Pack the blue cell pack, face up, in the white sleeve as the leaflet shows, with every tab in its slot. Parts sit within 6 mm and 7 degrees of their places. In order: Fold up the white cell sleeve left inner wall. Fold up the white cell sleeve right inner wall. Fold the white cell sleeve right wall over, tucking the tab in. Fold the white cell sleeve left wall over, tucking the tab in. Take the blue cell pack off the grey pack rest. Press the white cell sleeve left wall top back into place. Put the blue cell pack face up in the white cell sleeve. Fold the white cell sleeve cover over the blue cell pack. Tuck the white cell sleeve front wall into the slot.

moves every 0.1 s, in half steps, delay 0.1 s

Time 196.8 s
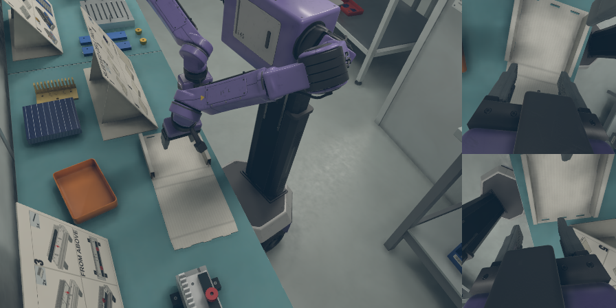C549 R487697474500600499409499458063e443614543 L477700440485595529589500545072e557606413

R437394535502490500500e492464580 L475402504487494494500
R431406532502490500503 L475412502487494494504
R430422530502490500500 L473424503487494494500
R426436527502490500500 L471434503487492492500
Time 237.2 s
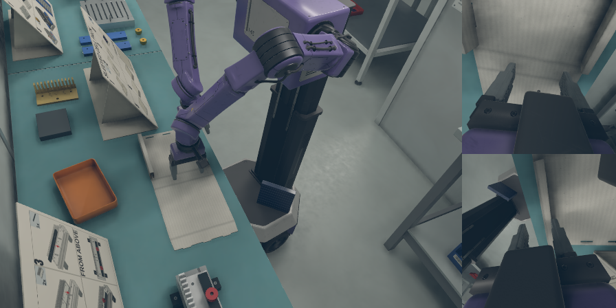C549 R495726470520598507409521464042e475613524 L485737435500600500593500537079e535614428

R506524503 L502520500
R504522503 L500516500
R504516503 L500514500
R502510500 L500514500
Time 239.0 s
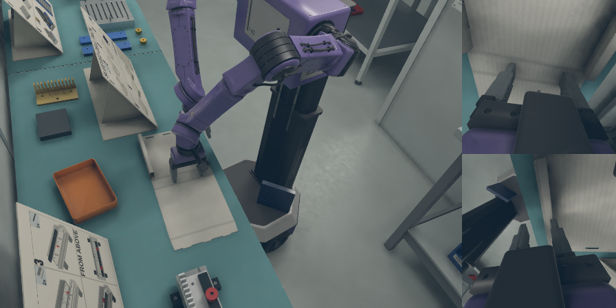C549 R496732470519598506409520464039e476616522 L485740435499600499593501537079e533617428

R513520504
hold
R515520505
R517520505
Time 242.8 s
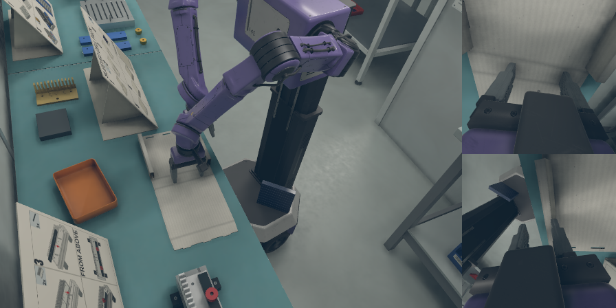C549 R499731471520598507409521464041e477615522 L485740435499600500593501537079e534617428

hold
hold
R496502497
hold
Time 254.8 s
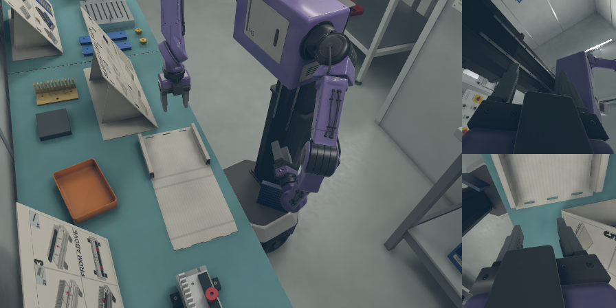C549 R472715488500600500407500463061e470597544 L571755489475475593435433464067e581688417

L545520520512470468500
L547518521510470467500
L545518520508470469500
L547518519508472469500
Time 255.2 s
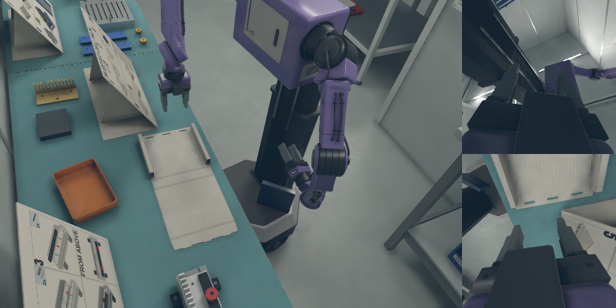C549 R472715488500600500407500463061e470597544 L578758492456474586432447449067e588692421

L547518519508472469497
L547516519508474469497
L545514518505474470500
L546514514503474470500
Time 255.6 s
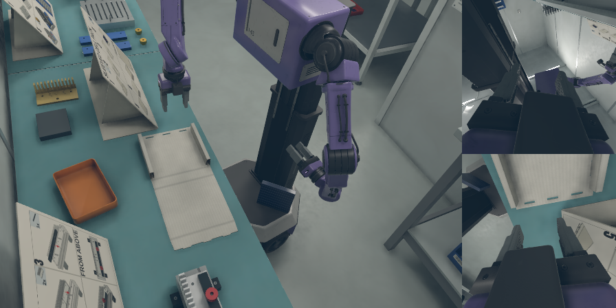C549 R472715488500600500407500463061e470597544 L586760496438480576433462436064e597696425

L547516512503474470500
L549514511503476472500
L549514509503478472500
L550512505501478474500
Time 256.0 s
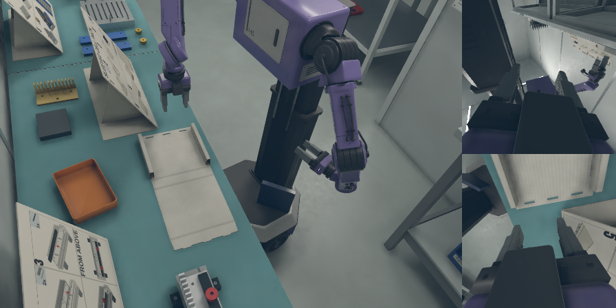C549 R472715488500600500407500463061e470597544 L595763499424491564439477424064e607697431

L550512503501478474500
L551512501501480474500
L551510501500480476500
L549508501500482476500
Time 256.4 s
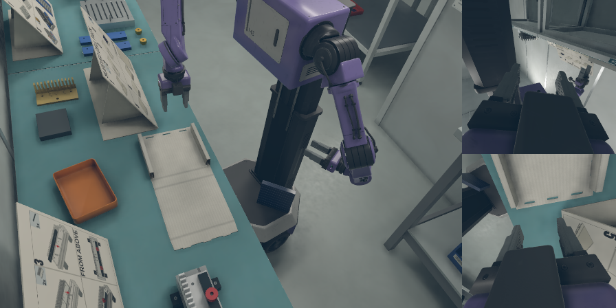C549 R472715488500600500407500463061e470597544 L604765499416503554446487417064e614696434

L547508500500482478500
L541506499500484478500
L539506499500484480500
L536504500500486480500
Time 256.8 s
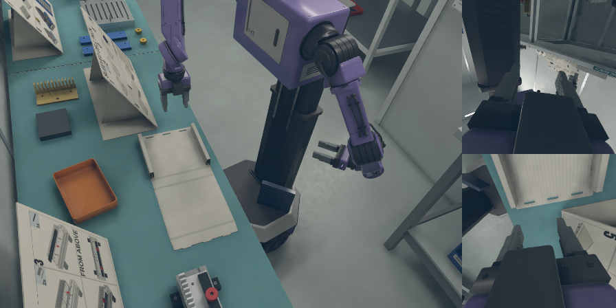C549 R472715488500600500407500463061e470597544 L611766499412513546453493412064e619695437

L535504500499486482497
L532504502499488484497
L530504501499488484500
L531504499499490486500
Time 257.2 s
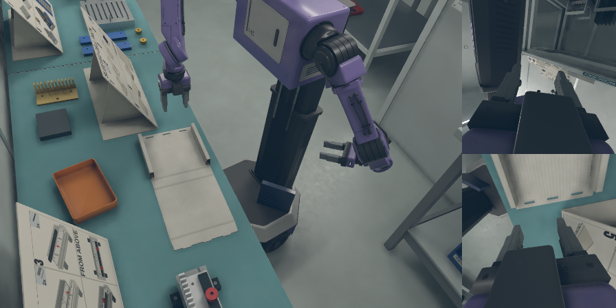C549 R472715488500600500407500463061e470597544 L617767500411523538460498408061e623694438

L529502499500492488500
L520500500499494492500
hold
L502500500
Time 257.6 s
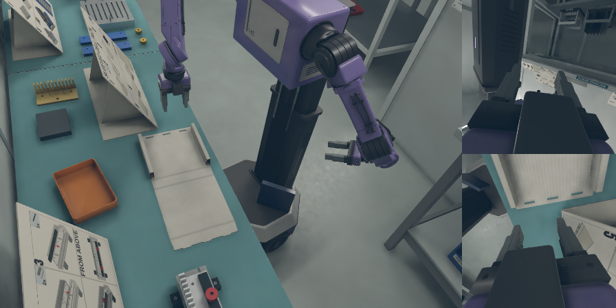C549 R472715488500600500407500463061e470597544 L622767500411530533465500406061e625693440

hold
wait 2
L500502502
L500506502
Re501504506 L500508500e496510499
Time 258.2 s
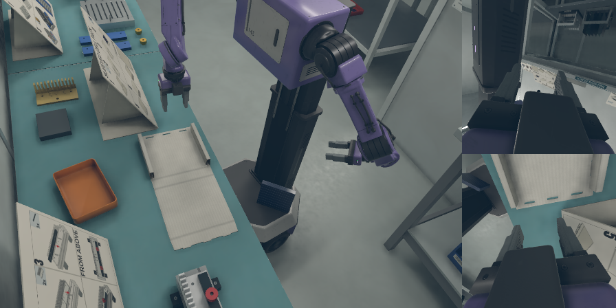C549 R472715488500600500407500463061e470597544 L622768500411531533466500406061e626693440

R500498500 L500512500e496514497
Re502508511 L500514500e497518495
Re504508513 L500518500e500518498
Re502510513 L500520500e500520498
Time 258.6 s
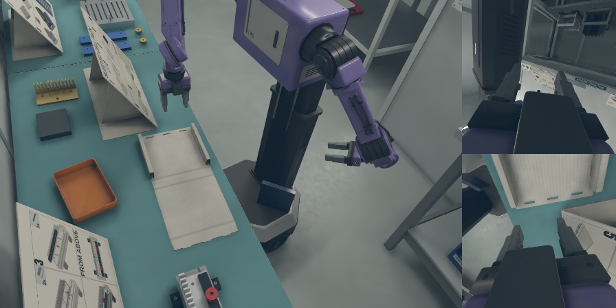C549 R472715488500600500407500463061e470598545 L622769500411531533466500406061e625695440

Re503512515 L500524500e500524500
Re503514517 L500526500e500526500
Re505516517 L500530500e500530500
Re505518519 L500532500e500534500
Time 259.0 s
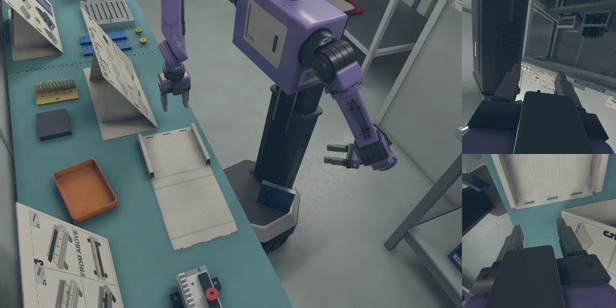C549 R472715488500600499407500464061e471600548 L622773500411531533466500406061e625699440

Re507520519 L500536500e500536498
Re506522521 L500538500e500538500
Re506524523 L500540500e500542500
Re506526523 L500542500e500544500
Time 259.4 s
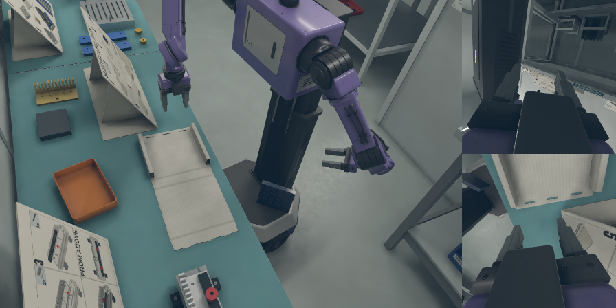C549 R472715488500600499407500464061e472603551 L622780500411531533466500406061e625705440

Re508530524 L500546500e500546500
Re510530526 L500548500e500548498
Re510532526 L500550500e500550498
Re510534526 L500550500e500552498
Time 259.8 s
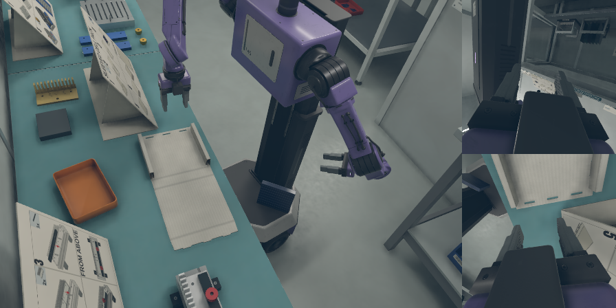C549 R472715488500600499407500464061e473610556 L622788500411531533466500406061e625715440

R500498500500500500500e510536524 L500552500e500552500
Re510536524 L500554502e500554502
Re510538522 L500556502e500554502
R500500500e510540522 L500558500e500554502
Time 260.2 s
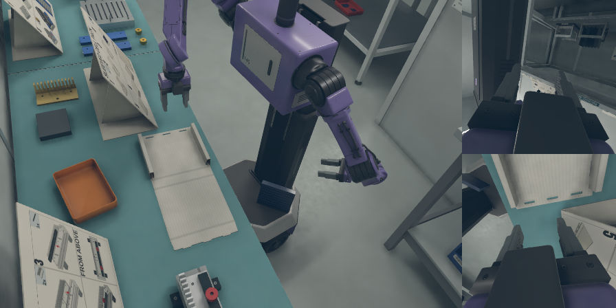C549 R472715488500600499407500463061e475616560 L622798500411531533466500406061e625724440

Re511540520 L500558500e500554502
Re511540518 L500558500e499554504
Re511540518 L500558500e499554506
Re511540516 L500556500e500552502
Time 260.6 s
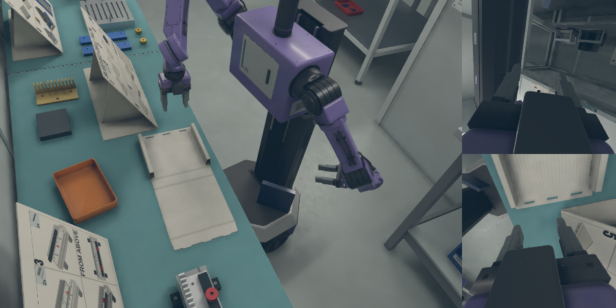C549 R472715488500600499407500463061e477621563 L622806500411531533466500406061e625731441

Re513540517 L500554500e500552500
Re514542515 L500552500e500552500
Re512542514 L500552500e500552500
Re512542514 L500552500e498552498
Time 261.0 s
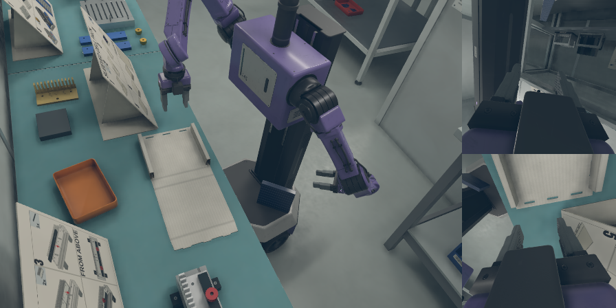C549 R472715488500600499407500463061e479630567 L622817500411531533466500406061e625743441

Re512544512 L500554500e500554500
Re512544512 L500554500e500554498
Re512546510 L500552500e500554498
Re512546510 L500552500e498554498
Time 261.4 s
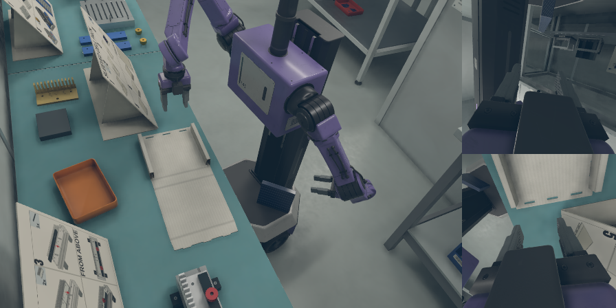C549 R472715488500600499407500463061e481638569 L622826500411531533466500406061e625752441

Re513546508 L500554500e498554500
Re513546506 L500554500e500554500
Re513546506 L500552500e500552498
Re511546504 L500550500e500552498
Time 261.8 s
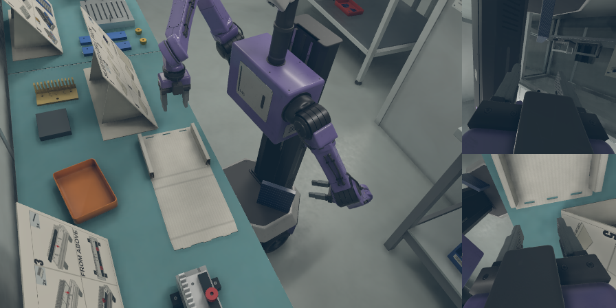C549 R472715488500600499407500463061e483643570 L622834500411531533466500406061e625759441

R500502500e511546504 L500550500e500550498
Re512546502 L500548500e501550496
Re512546500 L500546500e499550494
Re512546500 L500542500e499548492
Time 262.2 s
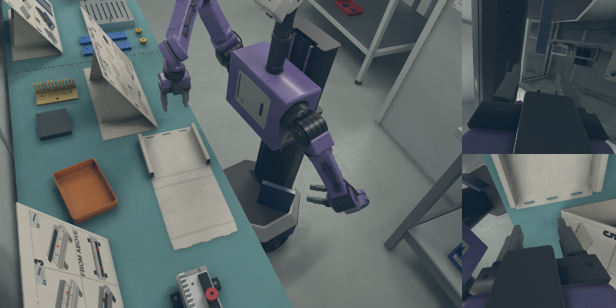C549 R472715488500600499407500463061e485651571 L622843500411531533466500406061e625768441

Re510542500 L500540500e499544496
Re508536499 L500538500e500540498
Re508532499 L500536500e500536500
R500502500e509530497 L500534500e500534500
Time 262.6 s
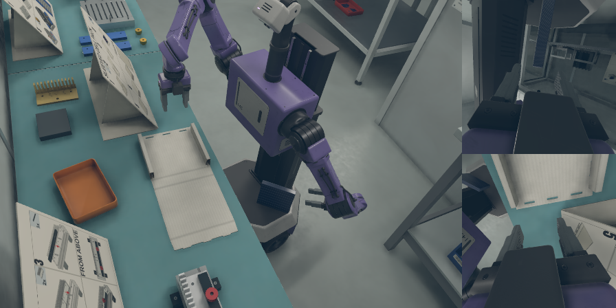C549 R472715488500600499407500463061e487659571 L622850500411531533466500406061e625776440

Re507526497 L500530502e500530500
Re507524497 L500528502e500526500
Re504522499 L500524500e500524500
L500522500e500522500
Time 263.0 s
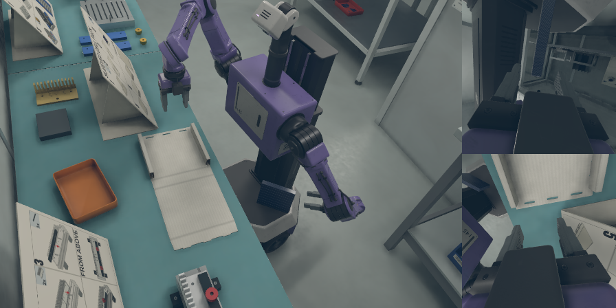C549 R472715488500600499407500463061e488664570 L622856500411531533466500406061e625781440

L500518500e500518500
L500514500e500514500
L500512500e500510500
hold
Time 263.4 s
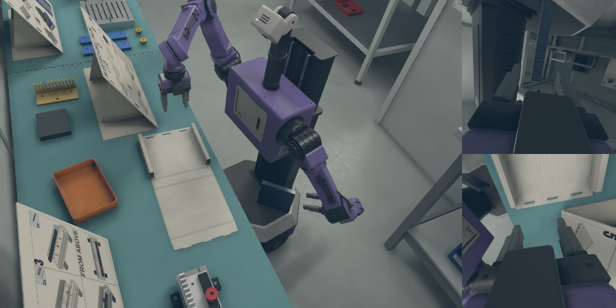C549 R472715488500600500407500463061e489667570 L622859500411531533466500406061e625784440

hold
L500502500
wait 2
L493504503
L485506505
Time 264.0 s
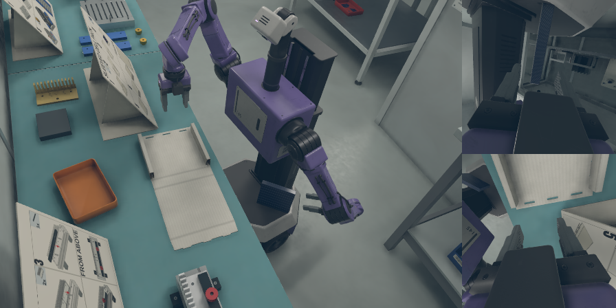C549 R472715488500600499407500463061e489667570 L622860500411531533466500406061e625785440

L476510510
L469512513
L463514516
L459514515
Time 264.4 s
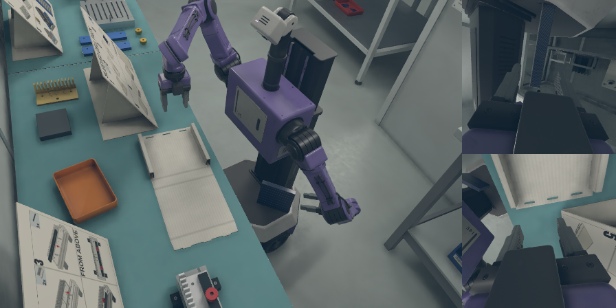C549 R472715488500600500407500463061e489667570 L618861501411531533466500406061e624786440

L454514516
L452516518500500500495
L452518520
L450518517500500500496
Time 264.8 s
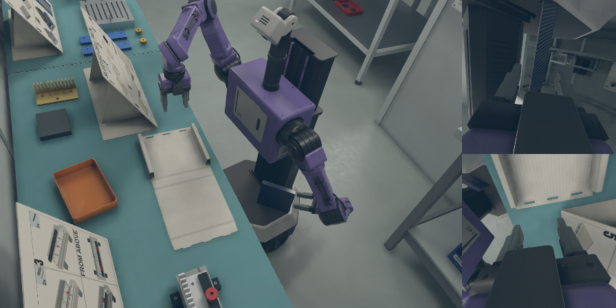C549 R472715488500600500407500463061e489667570 L610864504411531533466500406056e620789440

L452516516
L452514516500500500496
L458512517
L463512514
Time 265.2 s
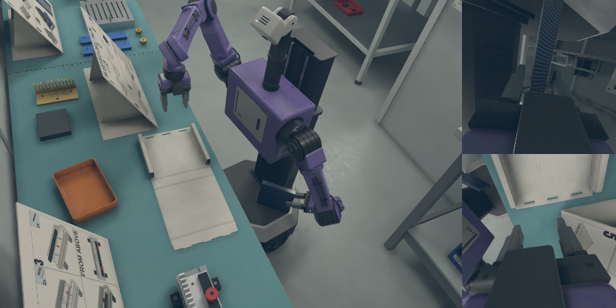C549 R472715488500600500407500463061e489667570 L602867507411531533466500406048e617790440

L469510513
L474508510
L482506507
L491504503500500500497
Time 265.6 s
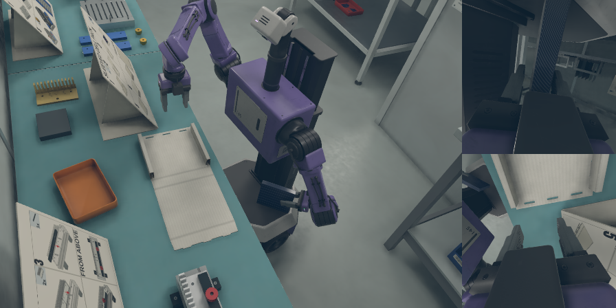C549 R472715488500600500407500463061e489667570 L596868509411531533466500406048e615792440

hold
hold
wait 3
L500498500500500500492
hold
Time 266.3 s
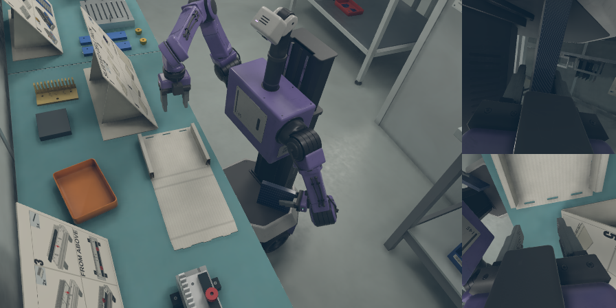C549 R472715488500600500407500463061e489667570 L595869509411531533466500406045e614792440

hold
hold
L500500500500500500493
hold
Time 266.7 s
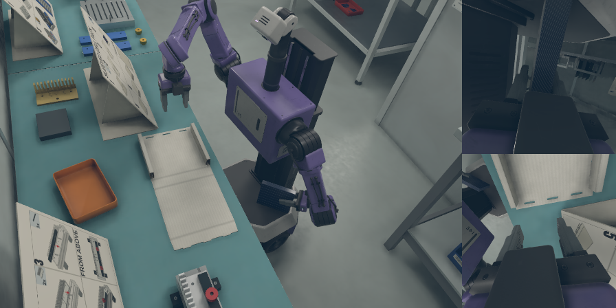C549 R472715488500600500407500463061e489667570 L595869509411531533466500406030e614792440

hold
hold
L500500500500500500492
hold
hold
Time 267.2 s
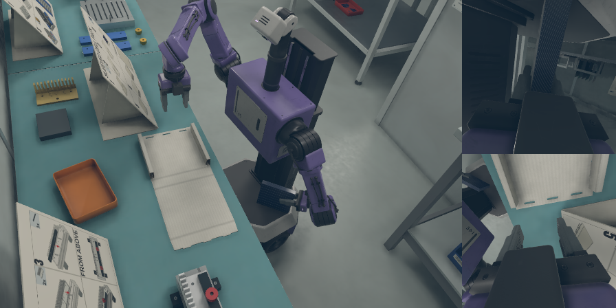C549 R472715488500600500407500463061e489667570 L595869509411531532466500406029e614792440

hold
L500500500500502500490
L500500500500502500490
L500500500500502500490
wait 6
L500498500
L500494500
L500490500
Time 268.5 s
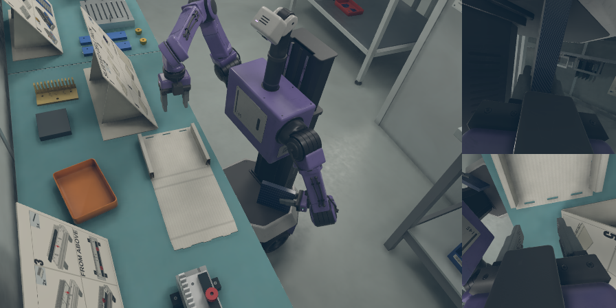C549 R472715488500600500407500463061e489667570 L595869509411531533466500406028e614792440

L500484500
L502480500
L500478502
L500480502
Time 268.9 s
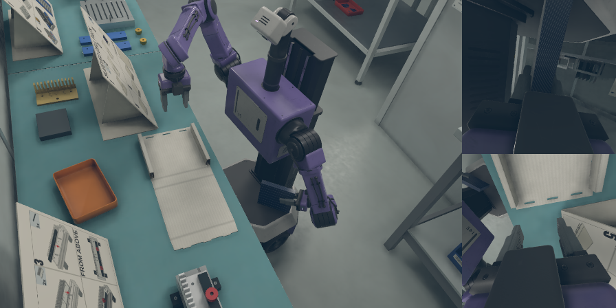C549 R472715488500600500407500463061e489667570 L595867509411533533465500406028e614791438

L500482502
L502482500
hold
hold
